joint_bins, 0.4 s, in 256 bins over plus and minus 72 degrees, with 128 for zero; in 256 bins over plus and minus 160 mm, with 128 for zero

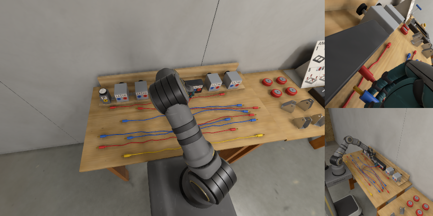R joints -32 47 -36 95 -16 46 107, 523 -74 907, 6 0 -100, 0 -100 0, 9, tips 13 27 105, 21 48 106, 5 49 105. Torso joints 592. Base. Head -9 55. Camera 11 148 1553, 57 -9 -82, -15 -99 0

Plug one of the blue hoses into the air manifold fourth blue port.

130 132 129 121 131 133 130 0 128 131 126 128 127 127 128 127 127 128 128 128 128 128 128
